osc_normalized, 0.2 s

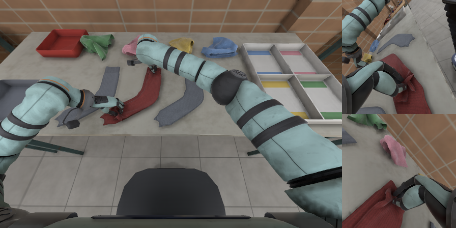R 661 91 20, 0 0 -100, 100 0 0, 2, tips 11 34 103, 18 48 105, 3 50 105. L 417 224 21, 0 0 -100, -50 87 0, 4, tips 14 -33 103, 17 -49 105, 4 -49 105. Base. Head 0 49. Camera 194 2 446, 46 0 -89, 0 -100 0

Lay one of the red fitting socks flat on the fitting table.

[0.021, -0.002, 0.001, 0.000, 0.000, 0.000, 0.48, 0.003, -0.029, 0.000, 0.001, 0.022, -0.005, -0.001, 0.018, -0.002, -0.011, 0.022, -0.004, 0.000, 0.000, 0.000, 0.48, -0.001, 0.028, -0.005, 0.007, -0.025, -0.002, 0.000, -0.021, -0.003, 0.000, 0.000, 0.000, 0.000, 0.000]
